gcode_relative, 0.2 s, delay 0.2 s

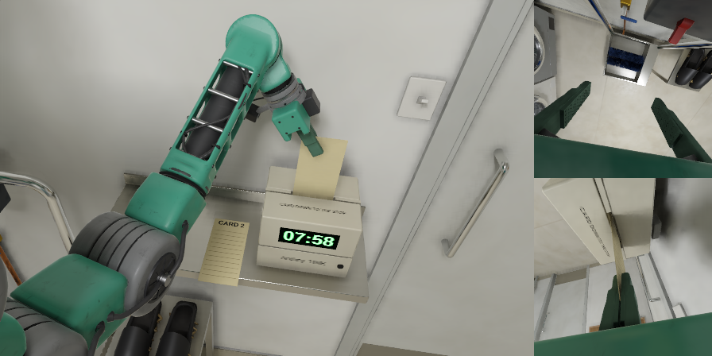R 523 -529 268, 0 -57 -82, 100 0 0, 0. L 394 358 23, 0 0 -100, 0 -100 0, 104. Base. Camera -86 -457 735, 75 3 -67, 11 -99 8

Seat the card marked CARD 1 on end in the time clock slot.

T1 G91 G1 X0.3 Y-0.1 Z-18.7
